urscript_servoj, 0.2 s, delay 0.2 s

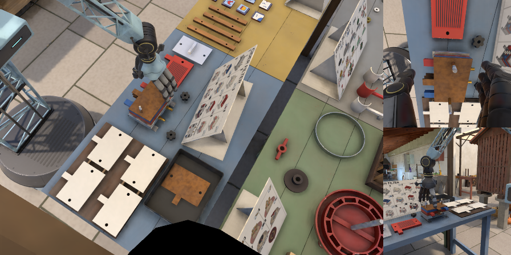R joints -18 43 11 100 -13 36 41, 679 299 129, 2 0 -100, 100 -8 2, 152, tips 0 -89 176, 30 88 178, 0 88 178, -30 88 178. Torso joints 580. Base. Camera 1105 -264 1222, -16 38 -91, 89 45 3
servoj([-0.3137, 0.7566, 0.1881, 1.7523, -0.2280, 0.6341, 0.7102])
rq_move(0)
set_thumb([0.000, -0.089, 0.176])
set_index([0.030, 0.088, 0.178])
set_middle([0.000, 0.088, 0.178])
set_ring([-0.030, 0.088, 0.178])
set_torso([0.580])
set_base([0.000, 0.000, 0.0000])

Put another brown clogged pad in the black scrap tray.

servoj([-0.2564, 0.7667, 0.1735, 1.8166, -0.2378, 0.5655, 0.6612])
set_thumb([0.000, -0.093, 0.175])
set_index([0.030, 0.090, 0.178])
set_middle([0.000, 0.090, 0.178])
set_ring([-0.030, 0.090, 0.178])
set_base([0.000, 0.000, -0.0001])
